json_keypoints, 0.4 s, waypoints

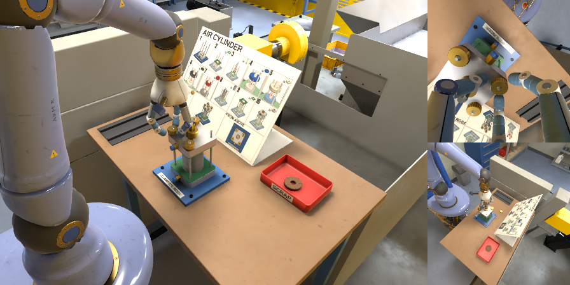R 403 99 163, 0 0 -100, -9 100 0, 36, tips 0 -26 146, 22 12 146, -22 13 146. Base. Camera 1 -407 646, 57 52 -64, 69 -72 3
{"arm": {"points": [402.1, 99.2, 282.5, 405.0, 71.4, 162.6, 400.2, 126.7, 162.5], "thumb": [0.0, -26.1, 146.3], "index": [21.9, 12.5, 146.3], "middle": [-22.4, 13.1, 146.5]}, "base": [0.0, 0.0, 0.000]}

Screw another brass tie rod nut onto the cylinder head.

{"arm": {"points": [402.2, 99.2, 282.4, 406.8, 73.6, 162.5, 398.7, 124.6, 162.4], "thumb": [0.0, -23.1, 146.3], "index": [19.9, 11.5, 146.3], "middle": [-19.4, 11.1, 146.5]}}
